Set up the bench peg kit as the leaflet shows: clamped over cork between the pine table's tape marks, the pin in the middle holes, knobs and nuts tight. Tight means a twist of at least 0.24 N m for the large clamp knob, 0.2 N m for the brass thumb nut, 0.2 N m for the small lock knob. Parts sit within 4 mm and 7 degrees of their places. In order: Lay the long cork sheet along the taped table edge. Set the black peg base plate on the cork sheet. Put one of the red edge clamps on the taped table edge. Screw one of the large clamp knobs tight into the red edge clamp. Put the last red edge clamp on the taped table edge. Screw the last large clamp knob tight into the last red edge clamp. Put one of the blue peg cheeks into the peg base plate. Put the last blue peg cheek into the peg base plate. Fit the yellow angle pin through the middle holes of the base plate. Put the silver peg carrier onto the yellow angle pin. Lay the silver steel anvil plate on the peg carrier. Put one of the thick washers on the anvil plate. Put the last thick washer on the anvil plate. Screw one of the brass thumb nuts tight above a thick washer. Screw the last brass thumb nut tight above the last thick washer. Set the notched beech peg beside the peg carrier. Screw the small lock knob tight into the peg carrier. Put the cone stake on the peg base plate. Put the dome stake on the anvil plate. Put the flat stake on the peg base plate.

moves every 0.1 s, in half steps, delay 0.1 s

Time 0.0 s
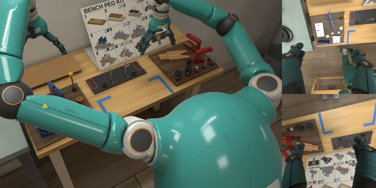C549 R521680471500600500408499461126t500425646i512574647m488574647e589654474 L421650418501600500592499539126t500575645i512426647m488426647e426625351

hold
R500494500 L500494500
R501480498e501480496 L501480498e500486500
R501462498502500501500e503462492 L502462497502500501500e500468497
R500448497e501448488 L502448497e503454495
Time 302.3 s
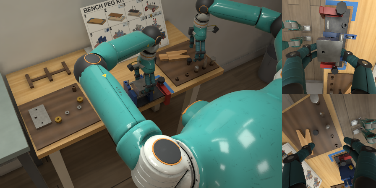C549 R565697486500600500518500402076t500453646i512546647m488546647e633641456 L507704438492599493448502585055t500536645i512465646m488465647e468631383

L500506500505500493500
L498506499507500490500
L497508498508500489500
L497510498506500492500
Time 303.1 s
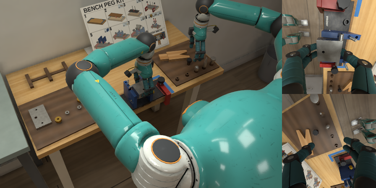C549 R565697486500600500518500402076t500453646i512546647m488546647e633641456 L507709437499600501448498585055t500536645i512465646m488465647e463634379

L501510498514500508500
L501510498513500509500
L500510500513500509500
L500508500514500508500
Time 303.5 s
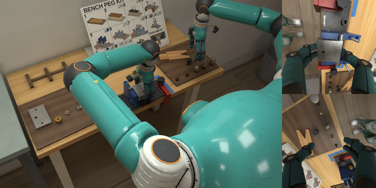C549 R565697486500600500518500402076t500453646i512546647m488546647e633641456 L507711437494599510448488585055t500536645i512465646m488465647e461634378

L501508498513500506500
L501510498511500508500
L503510500511502508500
L502510501513502506500
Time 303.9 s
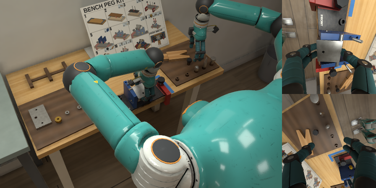C549 R565697486500600500518500402076t500453646i512546647m488546647e633641456 L507713437487597521450475583055t500536645i512465646m488465647e461634378

L500510500513500506500
L500506500
L501500498503500502500
hold
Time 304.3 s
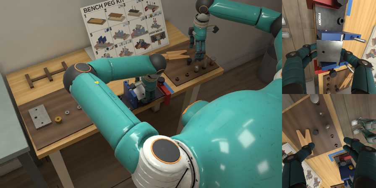C549 R565697486500600500518500402076t500453646i512546647m488546647e633641456 L507715437484595527451468581055t500536645i512465646m488465647e461635378

L500498500
L500500500t500479495i500518496m500518496
Lt500493499i500506499m500506499
L500500500t500501500i500499500m500499500
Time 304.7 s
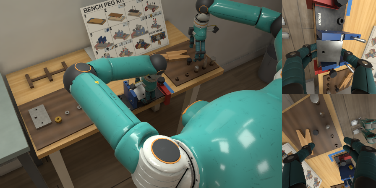C549 R565697486500600500518500402076t500453646i512546647m488546647e633641456 L507715437483595528451467581055t500537645i512464646m488465647e461635378

Lt500502500i500498500m500498500
Lt500503500i500497500m500497500
Lt500504500i500496500m500496500
Lt500508500i500492500m500492500
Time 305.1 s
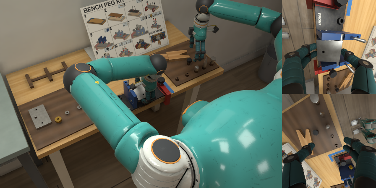C549 R565697486500600500518500402076t500453646i512546647m488546647e633641456 L507715437483595528451467581061t500540645i512461647m488462647e461635378

Lt500506500i500494500m500494500
hold
hold
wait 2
L505476493e500478497
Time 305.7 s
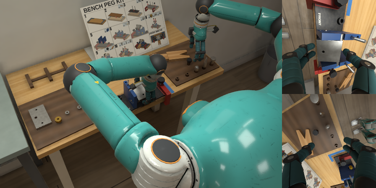C549 R565697486500600500518500402076t500453646i512546647m488546647e633641456 L507715437483595528451467581073t500546645i512455647m488455647e461635378

L506452485e495462494
L492436477501498498500
L472440470498492496500
L444448472500476490500
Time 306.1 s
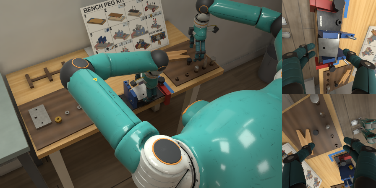C549 R565698486500600500518500402076t500453646i512546647m488546647e633641456 L507707434483595528450467580074t500546645i512455647m488455647e459629376

L422466474499462484500
L404476473497456483500
L390480471497452483500e447488423
L384486469497452483500e452488422
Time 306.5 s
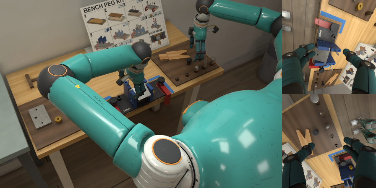C549 R565698486500600500518500402076t500453646i512546647m488546647e633641456 L491698428486596523429474566074t500546645i512455647m488455647e448624363

L384490469498454486500
L384502469498452486500
L385506472498452486500
L388518472495452487500
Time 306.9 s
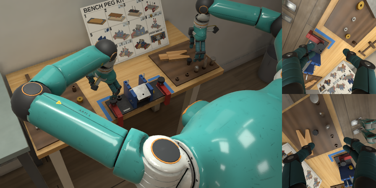C549 R565698486500600500518500402076t500453646i512546647m488546647e633641456 L469696422489598518410483540074t500546645i512455647m488455647e438623346

L392524472494454488500
L394532474494454491500
L395540475496452492500e493516483
L395548472494450491500e496520492
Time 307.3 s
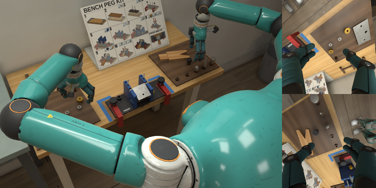C549 R565697486500600500518500402076t500453646i512546647m488546647e633641456 L444700416494599511400493506074t500546645i512455647m488455647e435627337

L396550473493452493500
L400550475495454494500
L407546478493458495500
L422536482495466497500
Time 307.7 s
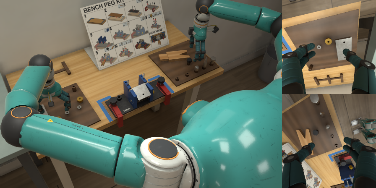C549 R565697486500600500518500402076t500453646i512546647m488546647e633641456 L419712409498600503406500465074t500546645i512455647m488455647e434633337

L444528485497474498500
L471514492497486500500
L491504499
hold
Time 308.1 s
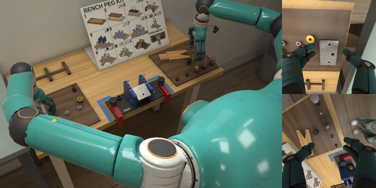C549 R565697486500600500518500402076t500453646i512546647m488546647e633641456 L406718406501600500415500447074t500546645i512455647m488455647e435638341

hold
B501500500
B509500500
B520500500
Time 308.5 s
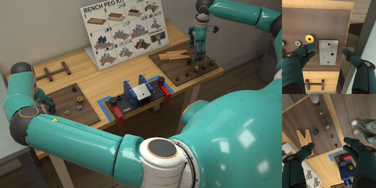C549 R565697486500600500518500402076t500453646i512546647m488546647e633641456 L406718406500600500415500447074t500546645i512455647m488455647e436638341

B525499500
B519499500
hold
hold
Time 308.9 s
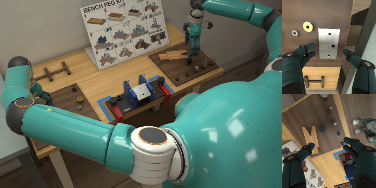C549 R560698493500600500518499402076t500453646i512546647m488546647e629641463 L401719414500600499415500448074t500546645i512455647m488455647e431638349

hold
hold
hold
hold
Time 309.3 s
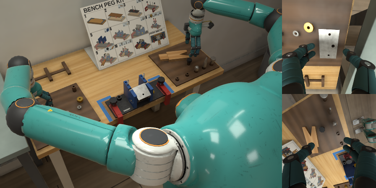C549 R561697493500600500518500402076t500453646i512546647m488546647e629641463 L402718413500600500415500447074t500546645i512455647m488455647e431638349

hold
hold
hold
hold
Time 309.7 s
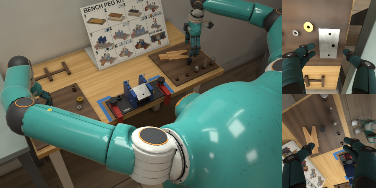C549 R560697493500600500518500402076t500453646i512546647m488546647e629641463 L402718414500600500415500448074t500546645i512455647m488455647e431638349

L499520502501500498500
L499538502501500496500
L499544502
L500540503
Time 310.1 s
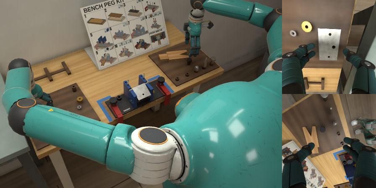C549 R560697493500600500518500402076t500453646i512546647m488546647e629641463 L401723414501600500415501447074t500546645i512455647m488455647e432641350

L500530500
L500520500
hold
L500506500
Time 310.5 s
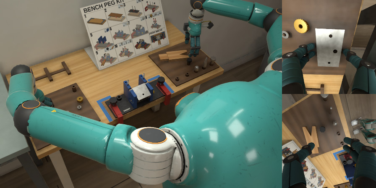C549 R560697493500600500518500402076t500453646i512546647m488546647e629641463 L401729414502600500415502447074t500546645i512455646m488455646e433645352

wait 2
L500502500
L500498500t500495500i500504500m500504500
Li500505500m500505500
Lt500495500i500505500m500505500
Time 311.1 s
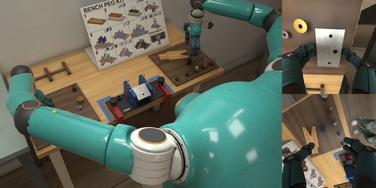C549 R560698493500600500518500402076t500453646i512546647m488546647e629641463 L401729414502600500415502448073t500545645i512456646m488456646e433645352

Lt500495500i500505500m500505500
Lt500495500i500505500m500505500
Lt500495500i500505500m500505500
Lt500494500
Lt500481496i500514498m500514498
Lt500469491i500523495m500523495
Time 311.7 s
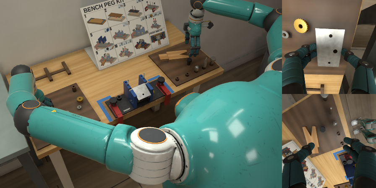C549 R560697493500600500518500402076t500453646i512546647m488546647e629641463 L401729414502600500415501447060t500539646i512462647m488462647e433645352

Lt500466489i500527494m500527494
Lt500465488i500528493m500528493
hold
Li500528493
L502496501t500466489
L510478503
L521460508500502500500
L540450516502516501500
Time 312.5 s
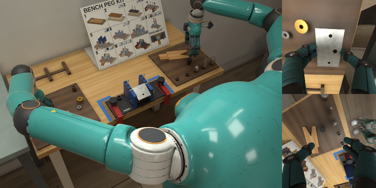C549 R560698493500600500518500402076t500453646i512546647m488546647e629641463 L402728414502600500415502448057t500537645i512462646m488463646e432644351

L564452521502532501500
L585456526500542500500
L596458534500546500500
L607460536500550500500
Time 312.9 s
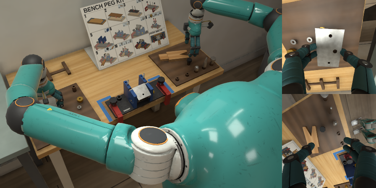C549 R560697493500600500518500402076t500453646i512546647m488546647e629641463 L412720418501600500407501462057t500537645i512463646m488463646e431637349

L607460536500550500500
L608458538500550500500
L609458536500548500500
L609460536500548500500e524478546
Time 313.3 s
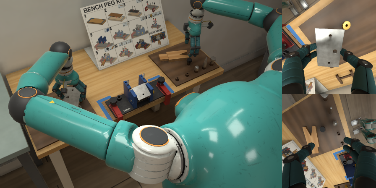C549 R560697493500600500518500402076t500453646i512546647m488546647e629641463 L435711426501600500400501499057t500537645i512463646m488463646e433633354

L608460538500550500500e529478552
L608458538499550502500e532482555
L609460536499550502500e537486558
L609458536500548500500e542484559
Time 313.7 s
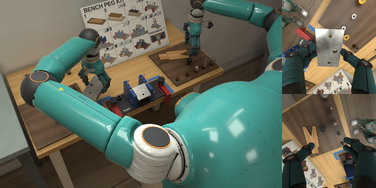C549 R560698493500600500518500402076t500453646i512546647m488546647e629641463 L462702435500600500409500540057t500537645i512462646m488463646e439629365

L607458536500548500500e549482559
L603462534498550499500e553486560
L597466532500548500500e554488555
L585480529500540500500e551494549
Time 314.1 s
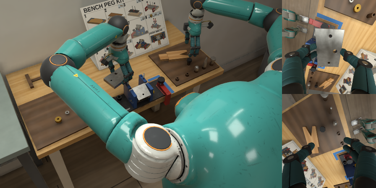C549 R560697493500600500518500402076t500453646i512546647m488546647e629641463 L486694443500600500430500571057t500537645i512463646m488463646e450626378

L570494523500530500500e545500540
L541520515500516500500e529512525
L515538506
L501530498
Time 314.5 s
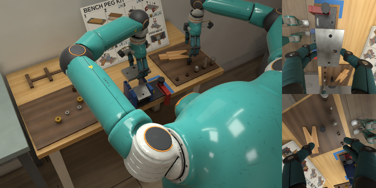C549 R560697493500600500518500402076t500453646i512546647m488546647e629641463 L500693448500600500448500585057t500537645i512462646m488463646e459626387

hold
L500496500
hold
hold
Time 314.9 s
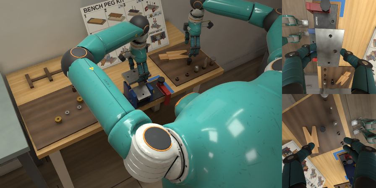C549 R560697493500600500518500402076t500453646i512546647m488546647e629641463 L501698448500600500448500586057t500537645i512462646m488463646e459629387

L500500497
L499502494499502502500
L499504494
L501506498
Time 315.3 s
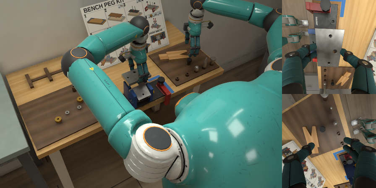C549 R560697493500600500518500402076t500453646i512546647m488546647e629641463 L501699448500600500449500586057t500537645i512462646m488463646e459629387

L500508500
L500496500
hold
hold
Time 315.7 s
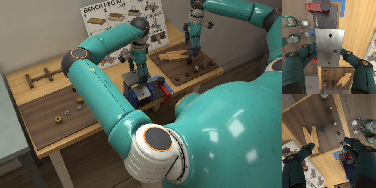C549 R560698493500600500518500402076t500453646i512546647m488546647e629641463 L501700447500600500449500586057t500537645i512462646m488463646e459629387

hold
hold
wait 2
L501494498
L500492500
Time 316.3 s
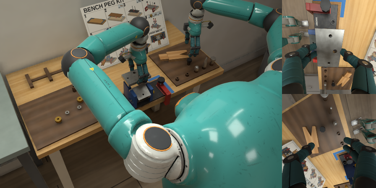C549 R560697493500600500518500402076t500453646i512546647m488546647e629641463 L501700447500600499449500586057t500537645i512462646m488463646e459629387

L502492501500498500500
hold
L502496501
L500500503499500502500
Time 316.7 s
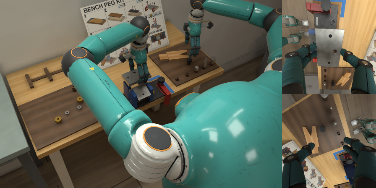C549 R560697493500600500518500402076t500453646i512546647m488546647e629641463 L501699448500600499448500586057t500537645i512462646m488463646e459629387

L500502500
L501502498
L501504498
L501506498
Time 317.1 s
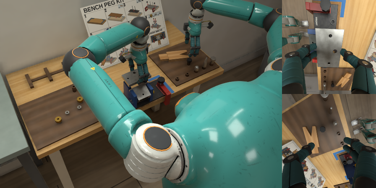C549 R560697493500600500518500402076t500453646i512546647m488546647e629641463 L501700448499600499448500586057t500537645i512462646m488463646e460630388

L501504498
L501504498
L501506498
L501506498
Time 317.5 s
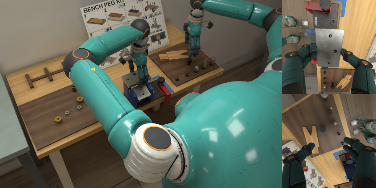C549 R560697493500600500518500402076t500453646i512546647m488546647e629641463 L501703448499600499448500585057t500537645i512463646m488463646e460631388

L501506498
L501506498
L501508498
L501508498
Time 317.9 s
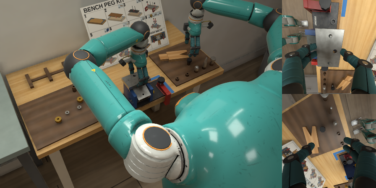C549 R560698493500600500518500402076t500453646i512546647m488546647e629641463 L501704448499600499448501585057t500537645i512463646m488463646e460632388

L501508498
L501506498
L501506498
L501506498
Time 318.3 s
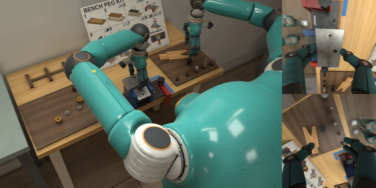C549 R560698493500600500518500402076t500453646i512546647m488546647e629641463 L501707448499600499448500585057t500537645i512463646m488463646e460633388

hold
L501502498
hold
hold
L501504498t500470492i500524496m500526494
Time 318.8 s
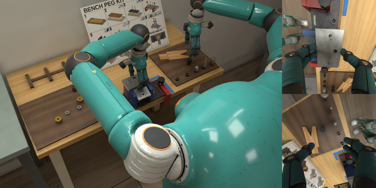C549 R560698493500600500518500402076t500453646i512546647m488546647e629641463 L501708448499600499448501585057t500537645i512463646m488463646e460634388

Lt500483499i500511500m500511500
Lt500504506i500492505m500492505
Lt500528503i500471502m500471502
Lt500533500i500465499m500465499
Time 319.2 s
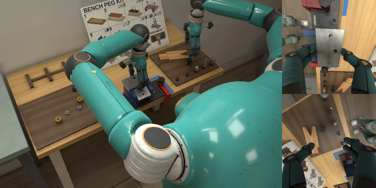C549 R560697493500600500518500402076t500453646i512546647m488546647e629641463 L501708448499600499448501585060t500538647i512461648m488462648e460634388

Lt500530496
Lm500486497
L499500502
Lt500503498
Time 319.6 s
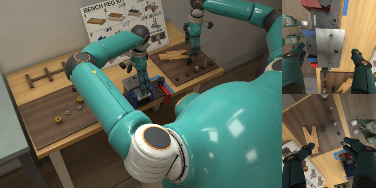C549 R560697493500600500518500402076t500453646i512546647m488546647e629641463 L501708448499600499448501586126t500572647i512428647m488428647e460634388

L500492500t500502499
L501470498
L494450498t500493500i500506500m500507500
L479446492500498500500t500487500i500511499m500512499
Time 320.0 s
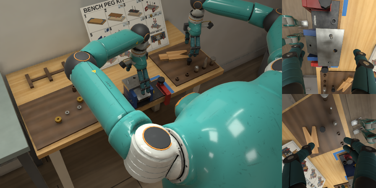C549 R560698493500600500518500402076t500453646i512546647m488546647e629641463 L501707448499600499448501586126t500575645i512427647m488426647e460633388

L459460485500494500500t500488500i500510499m500511499
L441490480500484500500t500491499i500510499m500510499
L426516477501476498500t500493500i500511500m500512500
L412532472501474498500t500494500i500512500m500513500
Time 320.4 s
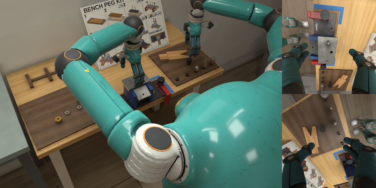C549 R560697493500600500518500402076t500453646i512546647m488546647e629641463 L493698445499600499443500582106t500562646i512439647m488439646e454628383

L403540468500474500500t500494500i500512500m500513500
L397544466500474500500t500494500i500512497m500512495
L397544466500474500500t500493500i500512493m500513491
L398544467501474498500t500492500i500513487m500514485
